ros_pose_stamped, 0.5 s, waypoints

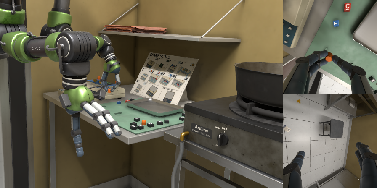R 335 -399 148, 48 -34 -81, 66 -47 58, 126, tips 0 -75 146, 12 74 147, -12 74 147. L 209 433 106, -7 2 -100, 95 -30 -7, 9, tips 0 13 144, 12 -13 146, -12 -12 146. Base. Camera 498 -1076 423, -8 97 -21, 99 9 5
right_pose: {position: {x: 0.3355, y: -0.3986, z: 0.1475}, orientation: {x: 0.845, y: 0.438, z: 0.142, w: 0.272}}
right_gripper: {position: 0.1261}
right_thumb: {thumb_x: 0.0000, thumb_y: -0.0749, thumb_z: 0.1456}
right_index: {index_x: 0.0115, index_y: 0.0737, index_z: 0.1467}
right_middle: {middle_x: -0.0115, middle_y: 0.0737, middle_z: 0.1467}
left_pose: {position: {x: 0.2092, y: 0.4331, z: 0.1060}, orientation: {x: -0.806, y: -0.591, z: 0.025, w: 0.028}}
left_gripper: {position: 0.0089}
left_thumb: {thumb_x: 0.0000, thumb_y: 0.0133, thumb_z: 0.1444}
left_index: {index_x: 0.0115, index_y: -0.0132, index_z: 0.1462}
left_middle: {middle_x: -0.0115, middle_y: -0.0122, middle_z: 0.1461}
base: {forward: 0.0000, left: 0.0000, turn_left: 0.000}

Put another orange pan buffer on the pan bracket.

right_pose: {position: {x: 0.3356, y: -0.3980, z: 0.1478}, orientation: {x: 0.845, y: 0.438, z: 0.142, w: 0.273}}
right_thumb: {thumb_x: 0.0000, thumb_y: -0.0748, thumb_z: 0.1456}
right_index: {index_x: 0.0115, index_y: 0.0736, index_z: 0.1468}
right_middle: {middle_x: -0.0115, middle_y: 0.0736, middle_z: 0.1468}
left_pose: {position: {x: 0.0919, y: 0.5766, z: 0.1321}, orientation: {x: -0.454, y: -0.890, z: 0.038, w: 0.019}}
left_gripper: {position: 0.0000}
left_thumb: {thumb_x: 0.0000, thumb_y: 0.0048, thumb_z: 0.1412}
left_index: {index_x: 0.0115, index_y: -0.0057, index_z: 0.1433}
left_middle: {middle_x: -0.0115, middle_y: -0.0049, middle_z: 0.1436}
base: {forward: 0.0000, left: -0.0001, turn_left: 0.000}
